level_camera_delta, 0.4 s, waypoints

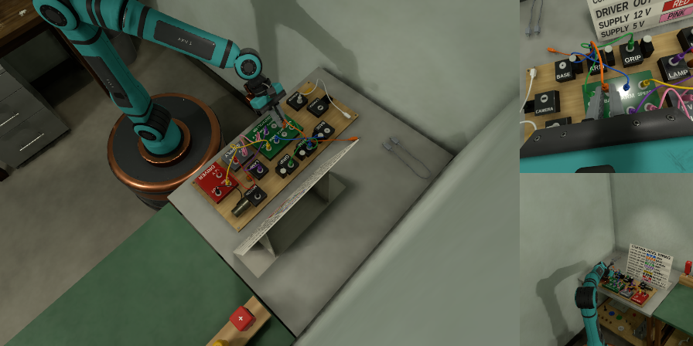R 9 929 633, 44 77 -45, -72 0 -70, 11. Camera 1019, -6 90 43, 100 7 0

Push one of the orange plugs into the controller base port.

R501516500500500500490
